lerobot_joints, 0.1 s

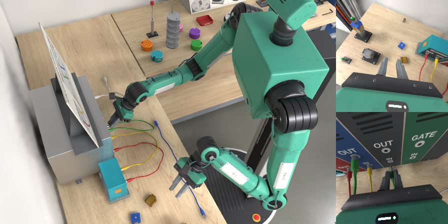R joints 22 14 -32 96 12 -68 19, 669 -109 63, 62 18 -76, 26 -97 -1, 13. L joints -3 14 -8 140 -11 -104 36, 452 311 176, 55 31 -78, 49 -87 0, 25. Torso joints 779. Base. Camera 611 823 1327, -13 -60 -79, -99 17 4
{"right_j1.pos": 22.1, "right_j2.pos": 14.2, "right_j3.pos": -31.6, "right_j4.pos": 95.7, "right_j5.pos": 11.7, "right_j6.pos": -68.3, "right_j7.pos": 19.4, "right_grip.pos": 11, "left_j1.pos": -3.0, "left_j2.pos": 14.2, "left_j3.pos": -7.7, "left_j4.pos": 139.6, "left_j5.pos": -11.4, "left_j6.pos": -103.9, "left_j7.pos": 35.7, "left_grip.pos": 23, "t1.pos": 778.7, "forward.pos": 0.0, "left.pos": 0.0, "turn_left.pos": 0.0}

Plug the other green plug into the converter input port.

{"right_j1.pos": 23.3, "right_j2.pos": 13.6, "right_j3.pos": -31.7, "right_j4.pos": 94.1, "right_j5.pos": 12.2, "right_j6.pos": -68.0, "right_j7.pos": 18.8, "right_grip.pos": 0, "left_j1.pos": -3.0, "left_j2.pos": 14.2, "left_j3.pos": -7.7, "left_j4.pos": 139.7, "left_j5.pos": -11.4, "left_j6.pos": -103.9, "left_j7.pos": 35.7, "left_grip.pos": 23, "t1.pos": 778.7, "forward.pos": 0.1, "left.pos": 0.0, "turn_left.pos": 0.0}
